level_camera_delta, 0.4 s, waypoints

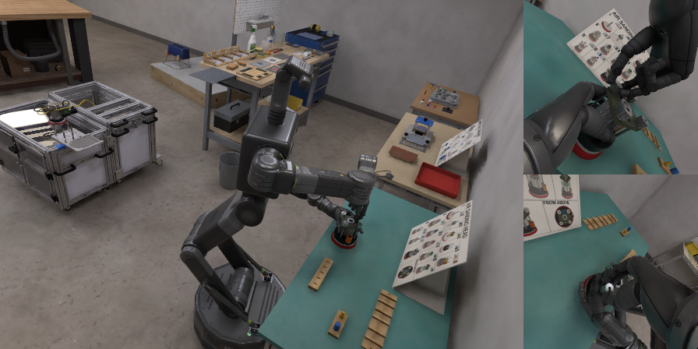R 544 892 1090, 0 100 0, -21 0 -98, 16, tips 13 31 125, 24 62 126, 6 63 126, -10 40 57, -23 42 52. L 515 945 1060, 12 9 -99, -99 -2 -13, 58, tips -5 -9 124, 29 -86 128, 2 -78 133, -13 -118 118, -30 -109 99. Base. Camera 1840, 8 56 82, 99 -14 0

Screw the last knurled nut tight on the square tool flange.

R499502502500500500507t501495500i499505500m500504500r500500509l502498506 L500499500500500498485t502465497i497520499m501513497r500500500l499499499 B500500500
